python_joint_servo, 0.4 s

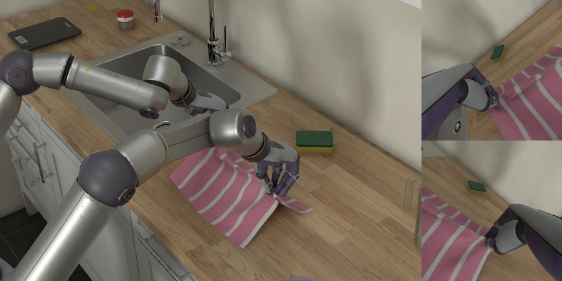R joints -17 38 80 -42 37 35, 669 -152 92, 1 0 -100, 100 7 1, 0, tips 16 40 137, 23 54 138, 5 53 137, -12 53 133. L joints -25 40 83 -53 42 59, 650 78 93, 0 0 -100, -100 -7 0, 0, tips 17 -42 138, 23 -56 138, 6 -51 137, -12 -53 134. Camera -16 -1074 1042, 40 71 -58, 85 -52 -4
right.servo_j([-0.299, 0.658, 1.392, -0.739, 0.639, 0.615])
right.gripper.move(0.000)
right.move_thumb(0.016, 0.040, 0.137)
right.move_index(0.023, 0.054, 0.138)
right.move_middle(0.005, 0.053, 0.137)
right.move_ring(-0.012, 0.053, 0.133)
left.servo_j([-0.442, 0.695, 1.448, -0.931, 0.737, 1.023])
left.gripper.move(0.000)
left.move_thumb(0.017, -0.042, 0.138)
left.move_index(0.023, -0.056, 0.138)
left.move_middle(0.006, -0.051, 0.137)
left.move_ring(-0.012, -0.053, 0.134)

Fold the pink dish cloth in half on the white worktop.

right.servo_j([-0.337, 0.792, 0.901, -0.545, 0.951, 0.356])
right.move_thumb(0.020, 0.069, 0.124)
right.move_index(0.022, 0.037, 0.130)
right.move_middle(0.005, 0.047, 0.134)
left.servo_j([-0.466, 0.811, 0.985, -0.717, 0.993, 0.709])
left.move_thumb(0.020, -0.074, 0.124)
left.move_index(0.022, -0.038, 0.130)
left.move_middle(0.005, -0.044, 0.133)
